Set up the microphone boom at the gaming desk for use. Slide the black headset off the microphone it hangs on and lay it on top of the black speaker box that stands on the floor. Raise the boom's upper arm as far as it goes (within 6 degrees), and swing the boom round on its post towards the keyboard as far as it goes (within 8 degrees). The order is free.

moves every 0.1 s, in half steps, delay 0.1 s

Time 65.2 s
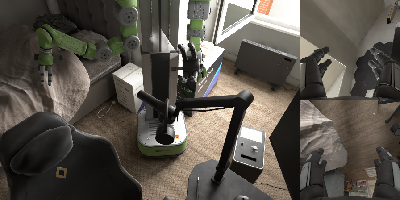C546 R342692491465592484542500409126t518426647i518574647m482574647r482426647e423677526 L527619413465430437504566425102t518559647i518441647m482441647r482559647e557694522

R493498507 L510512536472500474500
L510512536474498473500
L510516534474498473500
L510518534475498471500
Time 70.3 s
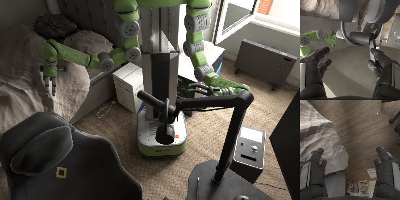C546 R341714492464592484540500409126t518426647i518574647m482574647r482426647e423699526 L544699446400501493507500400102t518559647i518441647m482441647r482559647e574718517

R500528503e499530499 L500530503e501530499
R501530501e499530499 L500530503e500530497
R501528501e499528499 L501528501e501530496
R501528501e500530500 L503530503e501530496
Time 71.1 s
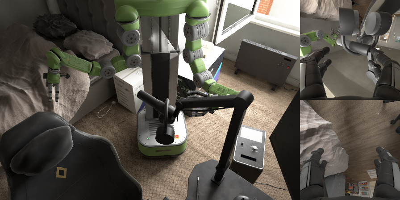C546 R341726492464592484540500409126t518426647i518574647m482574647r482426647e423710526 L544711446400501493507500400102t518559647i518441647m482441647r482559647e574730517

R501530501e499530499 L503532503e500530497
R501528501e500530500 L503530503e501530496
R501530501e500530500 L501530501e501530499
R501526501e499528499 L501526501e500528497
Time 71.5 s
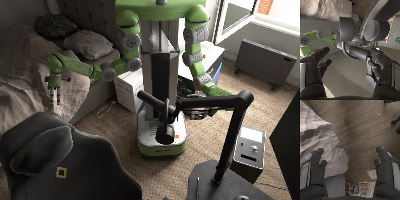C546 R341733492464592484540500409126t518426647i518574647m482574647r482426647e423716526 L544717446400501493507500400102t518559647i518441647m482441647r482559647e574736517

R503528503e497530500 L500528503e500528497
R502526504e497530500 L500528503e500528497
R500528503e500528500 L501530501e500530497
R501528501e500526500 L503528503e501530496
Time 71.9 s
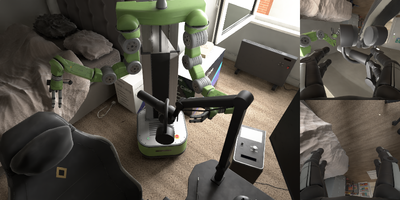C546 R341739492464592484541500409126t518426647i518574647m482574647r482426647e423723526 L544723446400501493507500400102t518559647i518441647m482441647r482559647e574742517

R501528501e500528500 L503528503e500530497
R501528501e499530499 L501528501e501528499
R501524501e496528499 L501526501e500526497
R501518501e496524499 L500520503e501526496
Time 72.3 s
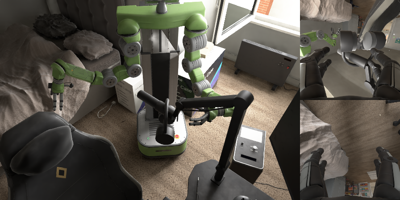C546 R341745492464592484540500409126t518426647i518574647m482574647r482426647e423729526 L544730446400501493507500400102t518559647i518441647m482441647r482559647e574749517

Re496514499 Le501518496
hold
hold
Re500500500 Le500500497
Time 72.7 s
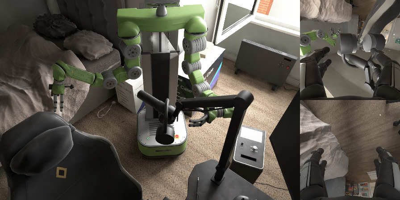C546 R341747492464592484540500409126t518426647i518574647m482574647r482426647e422732526 L544731446400501493507500400102t518559647i518441647m482441647r482559647e575752517

hold
L501500501500502500500
L494498500500504500500
L483498501500508500500
L469498498500512500500
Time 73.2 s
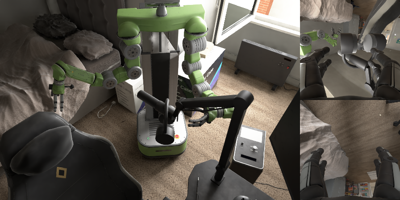C546 R341747492464592484540500409126t518426647i518574647m482574647r482426647e422732526 L543731446400501495505500400102t518559647i518441647m482441647r482559647e575752516

L459498497500516503500
L456498497499518501500
L456498500500518500500
L456498503500514500500
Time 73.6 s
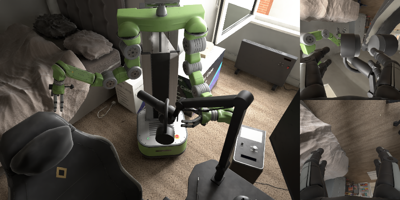C546 R341747492464592484540500409126t518426647i518574647m482574647r482426647e422732526 L534731445400500507493499400102t518559647i518441647m482441647r482559647e573751512

L455500504500510500500
L453500503
L453500503t500496500i500502500m500502500r500498500
L456500506t500494500i500505500m500505500r500495500
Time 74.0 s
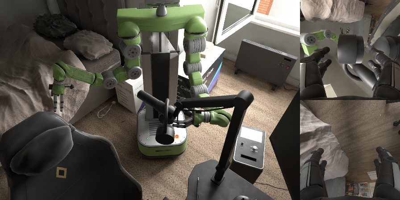C546 R341747492464592484540500409126t518426647i518574647m482574647r482426647e422732526 L524731445401501513487500401101t518559647i518441647m482441647r482559647e570750509

L458498507i500505500m500505500r500495500
L465498505t500498500i500505501m500505501r500495501
L473498505t500491500i500515501m500515501r500485501
L487498505t500500499i500501500m500501500r500499500
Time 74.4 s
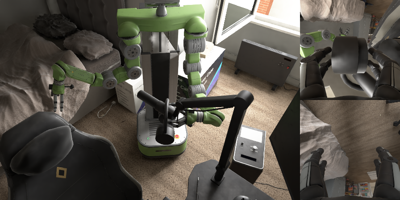C546 R341747492464592484540500409126t518426647i518574647m482574647r482426647e422732526 L515731446401501513487500401090t518553647i518447647m482447647r482553647e566752511

L497500503t500498500i500507500m500507500r500493500
L501500501t500504500i500494499m500494499r500506499
Lt500501500i500501499m500501499r500499499
Lt500495500i500504500m500504500r500496500
Lt500493500i500505500m500505500r500495500
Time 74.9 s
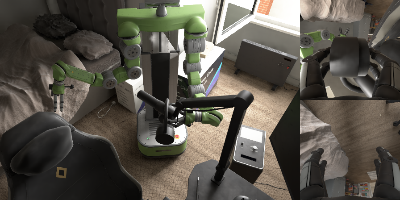C546 R341747492464592484540500409126t518426647i518574647m482574647r482426647e422732526 L514731446401501513487500401085t518552647i518451647m482451647r482549647e566752511

Lt500493500i500505500m500505500r500495500
Li500505500m500505500r500495500
Li500505500m500505500r500495500
Lt500497500i500505500m500505500r500495500
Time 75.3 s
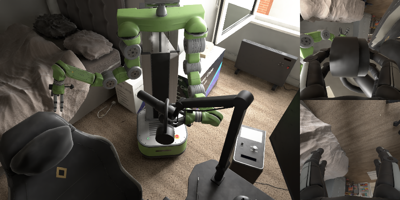C546 R341747492464592484540500409126t518426647i518574647m482574647r482426647e422732526 L514731446401501513487500401070t518544647i518458647m482458647r482542647e566752511

Lt500495500i500505500m500505500r500495500
Lt500495500i500505500m500505500r500495500
Lt500495500i500499500m500499500r500500499
Li500506499m500506499r500494499
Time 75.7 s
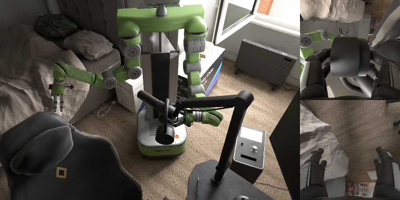C546 R341747492464592484540500409126t518426647i518574647m482574647r482426647e422732526 L514731446401501513487500401063t518540647i518460647m482460647r482540647e566752511

Lt500487498i500521496m500521496r500479496
Lt500477495i500536490m500536490r500466491
Lt500473493i500539488m500539488r500461488
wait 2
L502492504
L500484506
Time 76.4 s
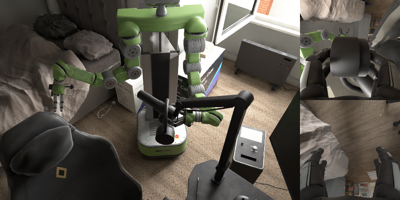C546 R341747492464592484540500409126t518426647i518574647m482574647r482426647e422732526 L514731446401501513487500401059t518538646i518463646m482462646r482538646e566752511

L497480509
L495480511
L488484516499502501500
L482490522
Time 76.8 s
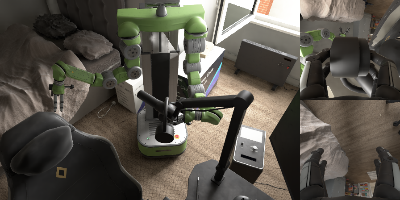C546 R341747492464592484540500409126t518426647i518574647m482574647r482426647e422732526 L513728448401501513487500401059t519538646i518463646m482463646r482538646e565752512

L474494531499504501500
L467496535497506500500
L463496537497510500500
L464498538499512501500
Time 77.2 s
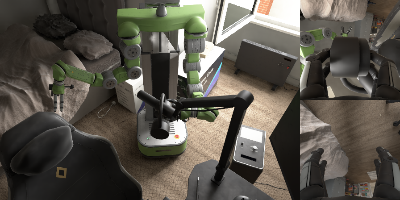C546 R341747492464592484540500409126t518426647i518574647m482574647r482426647e422732526 L508727453401500516484500401059t519538646i518463646m482463646r482538646e563753515

L464498538499512501500
L466498536500514500500
R503498503 L469498536499514499500
L469496536497514500500
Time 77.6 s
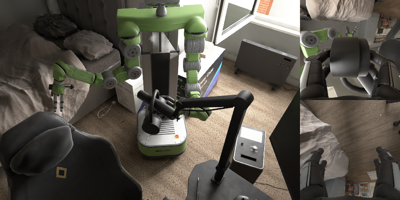C546 R341747492464592484540500409126t518426647i518574647m482574647r482426647e422732526 L499727462403501526474500403059t519538646i518463646m482463646r482538646e560754518

L467496538499514501500
L467498538499514501500
L464500538499514501500
L463500537499512501500
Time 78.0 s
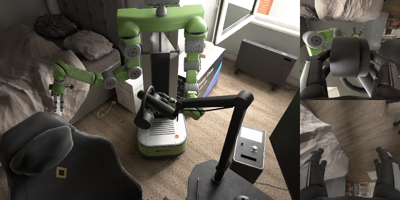C546 R341747492464592484540500409126t518426647i518574647m482574647r482426647e423732526 L492727470406500535465500406059t519538646i518463646m482463646r482538646e557754519

L463498537499510501500
L464498538
L463498539497504500500
L462498541
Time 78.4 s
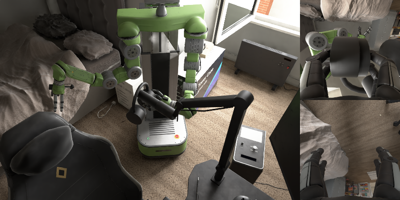C546 R341747492464592484540500409126t518426647i518574647m482574647r482426647e423732526 L484727476409500541459500409059t519538646i518463646m482463646r482538646e555755521

L460496539
L462498538
L471498531
L481498520
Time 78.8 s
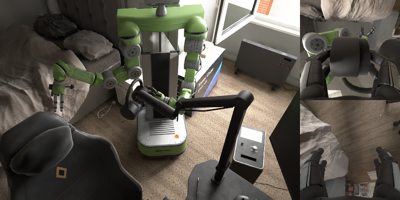C546 R341747492464592484540500409126t518426647i518574647m482574647r482426647e423732526 L476727484409501542458500409059t519538646i518463646m482463646r482538646e554756526

L492498512
hold
hold
hold
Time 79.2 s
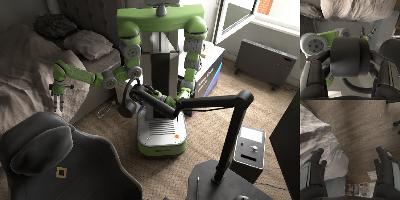C546 R341747492464592484540500409126t518426647i518574647m482574647r482426647e423732526 L473727487409501542458500409059t519538646i518463646m482463646r482538646e554757528

L501508496501502496500
L501522490504502487500
L506536481506498479500
L512546476508496471500
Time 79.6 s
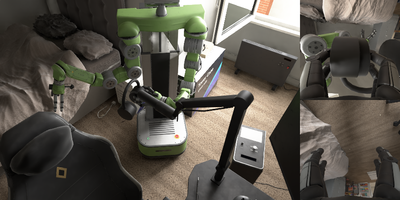C546 R341747492464592484540500409126t518426647i518574647m482574647r482426647e423732526 L473732484410507542458507409059t519538646i518463646m482463646r482538646e553756526

L520552470510494469500
L529552467510492469500
L541552462510488469500
L551552460510486471500
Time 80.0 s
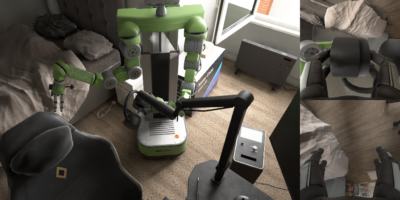C546 R341747492464592484541500409126t518426647i518574647m482574647r482426647e423732526 L479744477411524538467523408059t519538646i518463646m482463646r482538646e554755523

L561550458510482474500
L566550455509480476500
L571552457511478477500
L572554458511478477500
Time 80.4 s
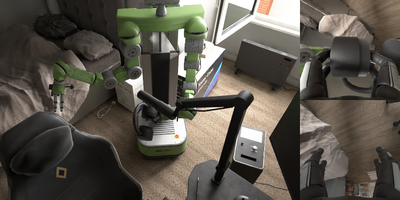C546 R341747492464592484541500409126t518426647i518574647m482574647r482426647e423732526 L492755467412537528486536408059t519538646i518463646m482463646r482538646e557755522

L570554464511478477500
L570552467509478476500
L570556472509478476500
L573560475509478476500
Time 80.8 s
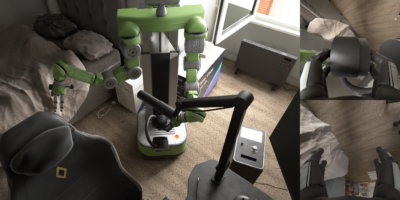C546 R341747492464592484541500409126t518426647i518574647m482574647r482426647e423732526 L505766460415549519505544410059t519538646i518463646m482463646r482538646e560755522

L573562481510478474500
L572560482509480473500
L573560486508482471500
L580562490506484470500
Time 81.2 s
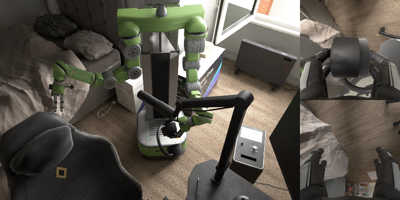C546 R341747492464592484541500409126t518426647i518574647m482574647r482426647e423732526 L520780455423562512526548416059t519538646i518463646m482463646r482538646e562756523

L586560499507484469500
L591554503506486470500
L595548504505488469500
L595544504502490469500
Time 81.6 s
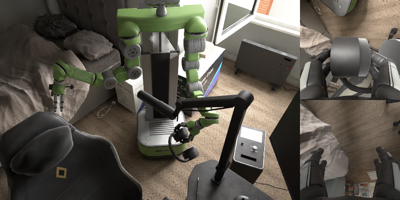C546 R341747492464592484541500409126t518426647i518574647m482574647r482426647e422732526 L541794454439579508547544424059t519538646i518463646m482463646r482538646e565756524

L595536504500492470500
L598532507499494472500
L596526508496496472500
L597522511496498472500
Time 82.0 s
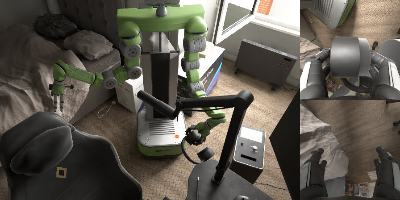C546 R341747492464592484541500409126t518426647i518574647m482574647r482426647e422732526 L559801455453588506558536427059t519538646i518463646m482463646r482538646e567757524

L597516517496498475500
L598510521494498478500
L603508525495496479500
L606506525495494479500
